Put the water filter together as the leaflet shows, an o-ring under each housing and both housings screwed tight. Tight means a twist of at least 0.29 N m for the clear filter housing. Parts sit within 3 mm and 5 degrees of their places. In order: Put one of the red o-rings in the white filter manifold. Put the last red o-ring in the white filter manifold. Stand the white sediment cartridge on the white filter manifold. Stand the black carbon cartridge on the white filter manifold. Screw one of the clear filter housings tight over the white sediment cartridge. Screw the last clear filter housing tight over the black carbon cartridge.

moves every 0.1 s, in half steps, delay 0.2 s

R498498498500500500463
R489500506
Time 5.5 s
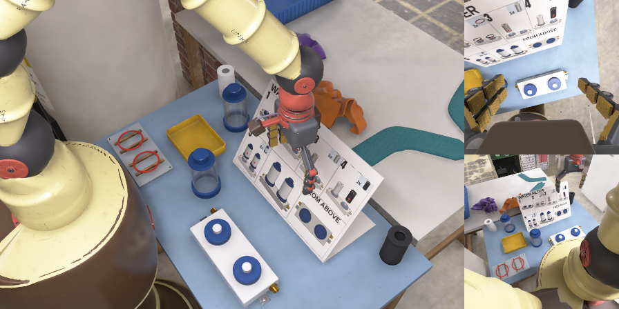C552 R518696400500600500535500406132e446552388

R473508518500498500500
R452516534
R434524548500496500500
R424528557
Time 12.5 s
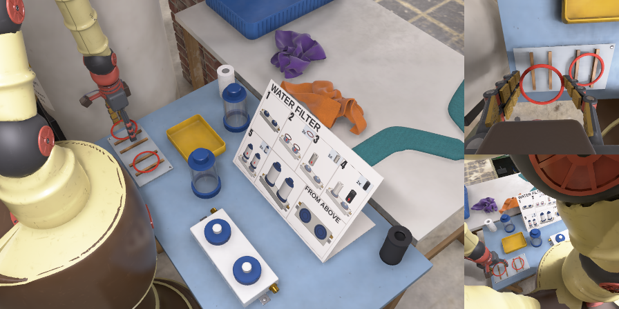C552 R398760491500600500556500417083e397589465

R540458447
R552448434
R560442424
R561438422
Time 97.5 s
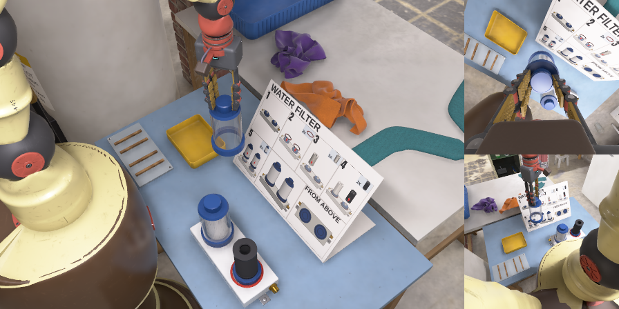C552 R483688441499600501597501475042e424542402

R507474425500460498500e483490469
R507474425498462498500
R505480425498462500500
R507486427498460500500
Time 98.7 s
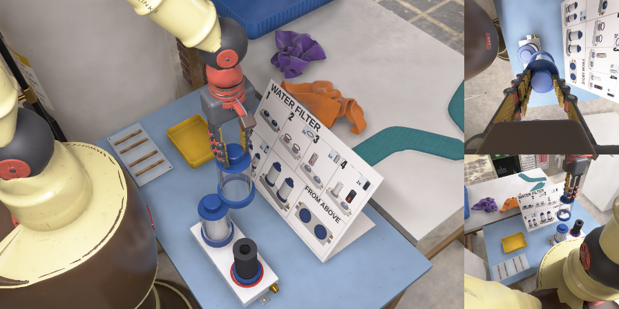C552 R487682398499600501584500554042e416537385

R507500425498460498500
R505504427498462500500
R504518432498462500500
R506532440498460500500
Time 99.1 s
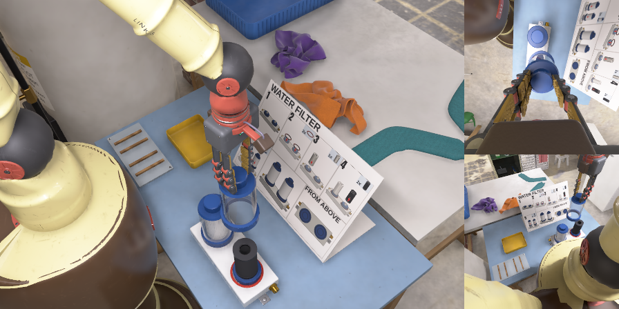C552 R489683382500600500564500577042e417538381

R504546452498460500500
R505552464498464498500
R500558482500474498500
R499558494500484498500
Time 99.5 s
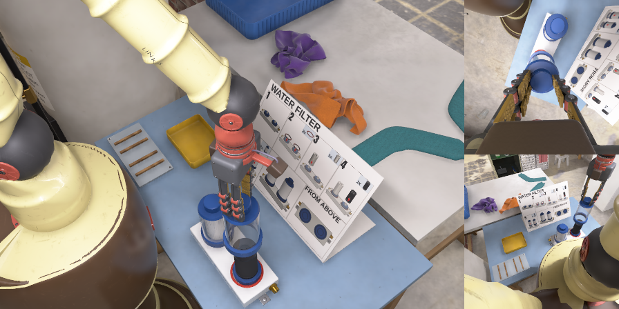C552 R491692373499600500544500590042e426541378

R496562501
R498564502
R498570500500500500500
R498572500
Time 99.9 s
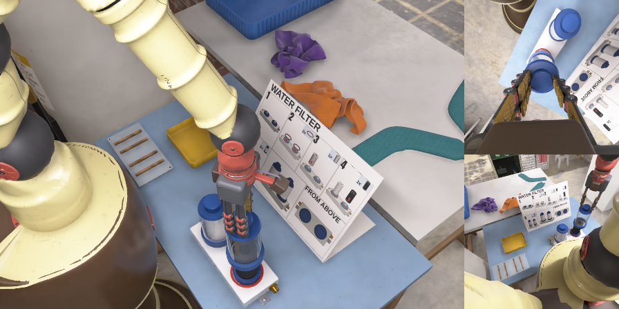C552 R491707372500600500537500593042e437546377

R498560500
R498542500
R496518501
R494504501
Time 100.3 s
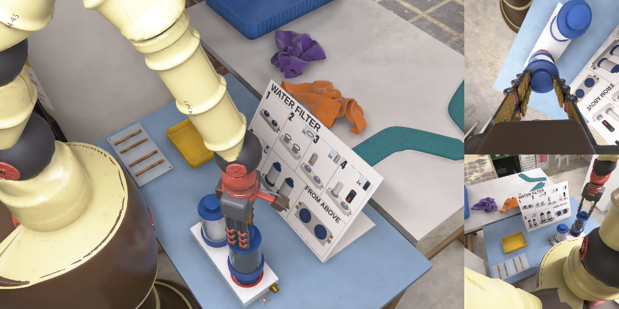C552 R491719372500600500537500593042e448553376

R496496501
hold
hold
hold
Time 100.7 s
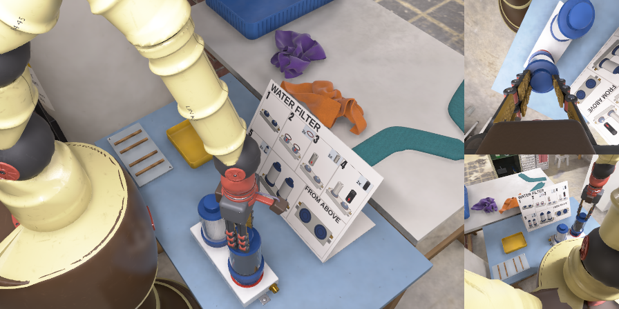C552 R491719372500600500537500593042e449554376

hold
R498496502
hold
R498496502
hold
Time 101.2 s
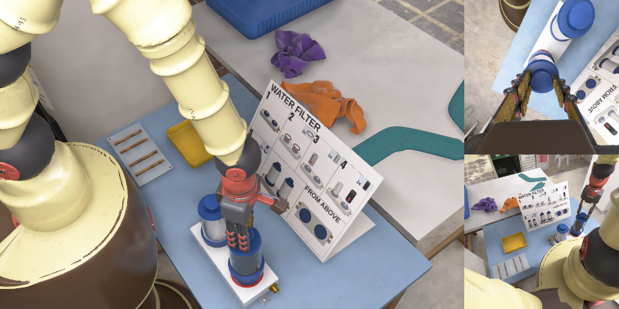C552 R491719373500600500537500593042e449554376

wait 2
R496512503
R497526505
R496532503
R500524500
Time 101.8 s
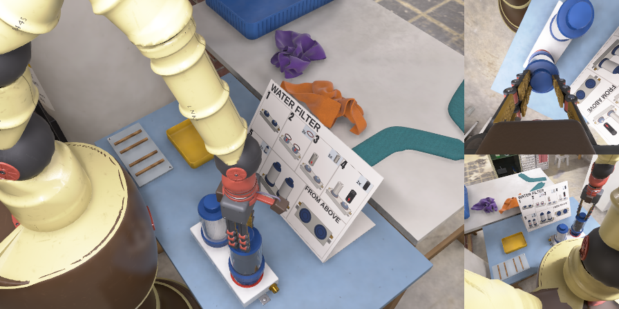C552 R491721373500600500537500593042e452556376

R496520501
R496516501500508500500
R496508501500546500500
R498500500500588498500
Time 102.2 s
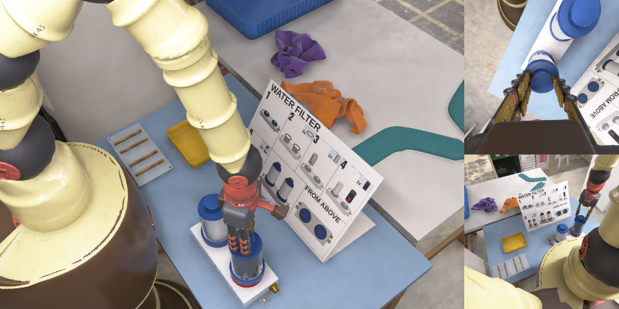C552 R491727373500600500539500592043e456559375

R500500502500612498500
R500500502500618498500
R498500502500620498500
R498500502500620498500
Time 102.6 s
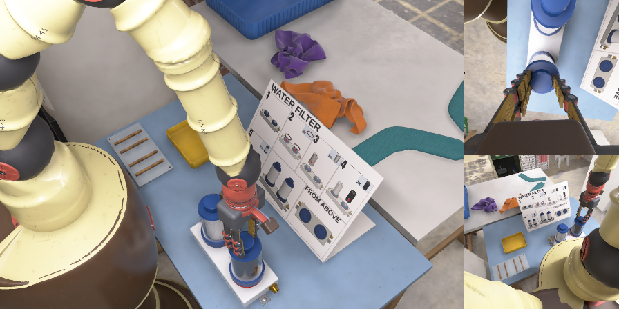C552 R491728373500600500589500546042e456560375

R498498502500618498500
R498498502500618498500
R498498502500620498500
R496500503500620498500
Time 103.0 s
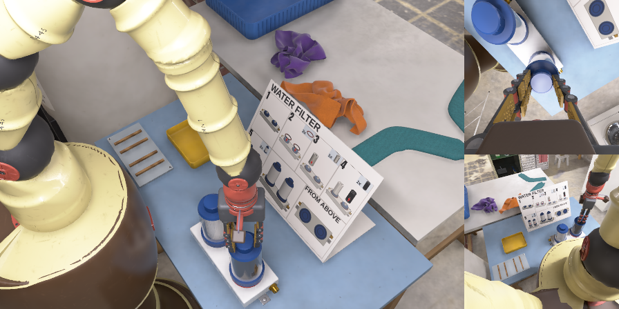C552 R491728373499600499597500476042e456560376

R496498503500620498500
R496498503500618498500
R496498503500620498500
R497498505498620498500
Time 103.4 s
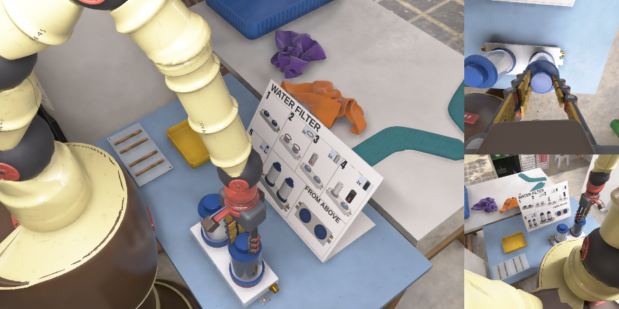C552 R491728373499600500539501408042e456560375

R497498505498620498500
R497498505498618498500
R497498505500618500500
R497498505500618500500
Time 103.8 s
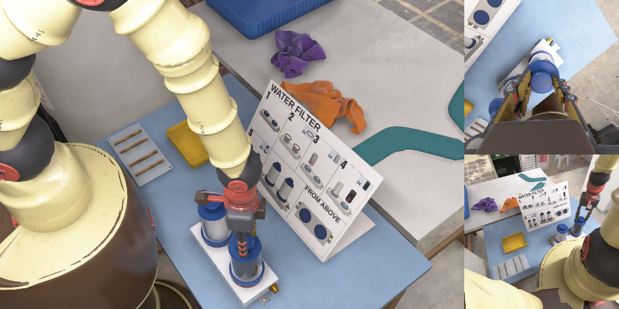C552 R491728373500600500458500409042e455560375

R497498505500620500500
R499498506500620500500
R499498506500620500500
R499498506500618500500
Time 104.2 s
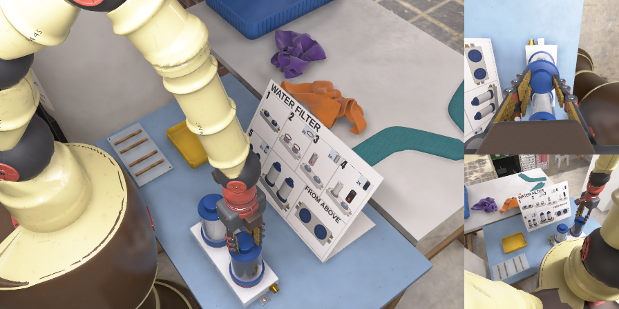C552 R491728372500600500405500470042e455560375

R499498506500618500500
R499498506500618500500
R499498506500620500500
R499498504502620500500
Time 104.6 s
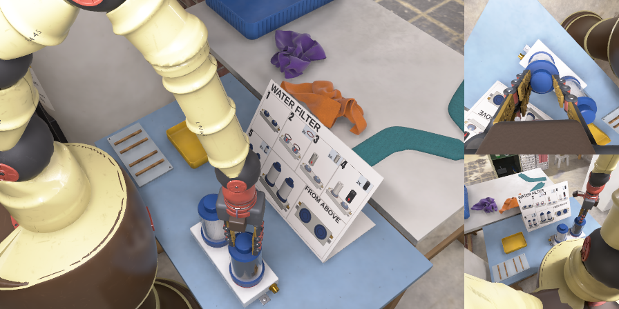C552 R491728373500600499413500549042e455561376

R501498504502620498500
R501498504500612498500
R501498504500572498500
R501498504500530498500
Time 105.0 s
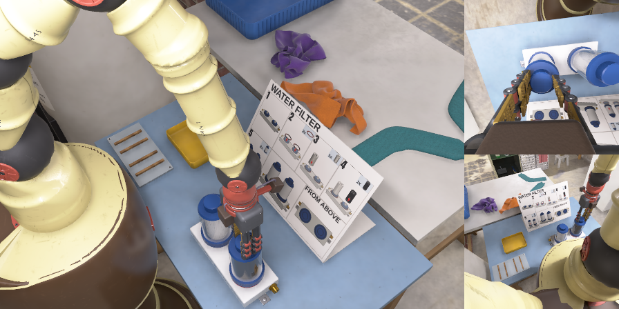C552 R491728373500600500468500595042e455561375

hold
hold
R501500504500500498515
hold
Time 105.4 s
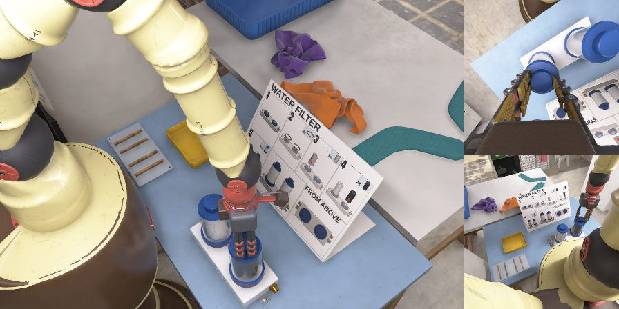C552 R491728373500600500489500599042e455561376

hold
hold
hold
R496494499502500500500
